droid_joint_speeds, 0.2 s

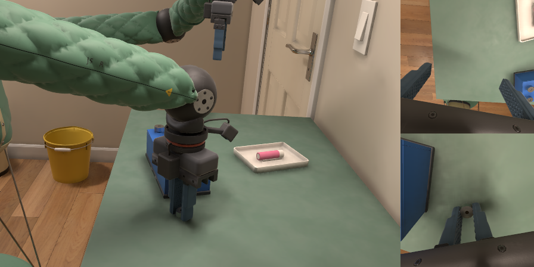R joints -46 129 40 109 112 -70 -9, 734 -353 15, 0 0 -100, 78 -63 0, 18. L joints 94 32 -66 98 -83 115 -111, 751 95 208, 0 0 -100, 0 -100 0, 110. Torso joints 455. Camera 811 -984 416, -8 92 -38, 99 11 7

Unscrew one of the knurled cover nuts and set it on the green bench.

[0.01, 0.00, 0.00, 0.00, 0.00, 0.00, 0.00, 0.71, 0.00, 0.00, 0.00, 0.00, 0.00, 0.00, 0.00, 0.00, 0.000]
